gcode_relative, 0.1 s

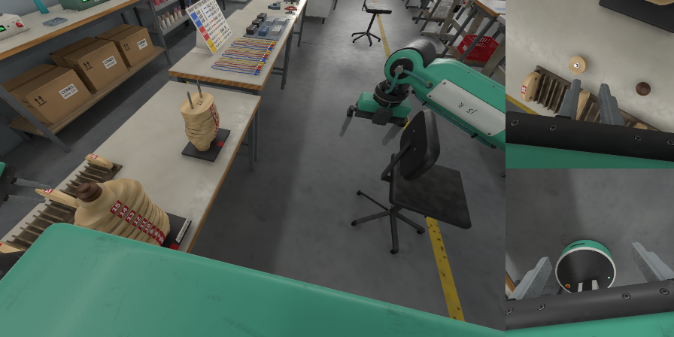R 611 -209 1054, 0 0 -100, -9 -100 0, 110. L 259 638 990, 36 -15 -92, -93 -15 -34, 26. Base. Camera 126 17 1455, 59 13 -80, 22 -98 0

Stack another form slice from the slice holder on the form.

T2 G91 G1 X-17.4 Y15.0 Z-6.3 A-1.3 B1.3 C-1.3 S25.7
